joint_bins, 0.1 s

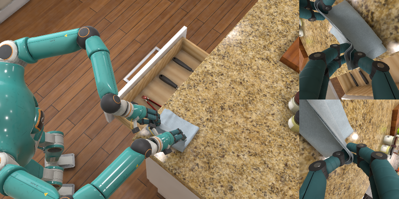R joints 126 65 -99 87 90 -35 29, 720 -134 307, 64 36 -68, 61 30 74, 0, tips 0 -6 146, 12 4 147, -12 5 148. L joints 124 34 -78 88 -119 80 -97, 632 -59 308, 67 -5 -74, -74 0 -67, 0, tips 0 6 146, 12 -6 147, -12 -5 148. Torso joints 400. Camera 581 -570 1591, 3 43 -90, 100 -8 -1

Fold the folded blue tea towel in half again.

126 123 128 123 128 129 128 0 128 128 128 128 128 128 128 128 128 126 130 127 128 127 125 126 0 128 128 128 128 128 128 128 128 128 128
